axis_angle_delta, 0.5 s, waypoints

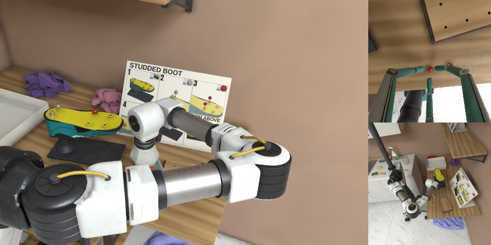R 405 -208 37, 0 0 -100, -62 -79 0, 32, tips 0 -22 200, 20 11 199, -20 11 199. Camera -238 -472 840, 78 19 -60, 29 -95 8

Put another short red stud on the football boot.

position: 0.0 -0.1 -2.2; rotation: 0.44 0.38 -0.81 0.1; gripper: 2.2; thumb: 0.0 0.6 0.0; index: -0.5 -0.2 0.0; middle: 0.5 -0.3 0.0
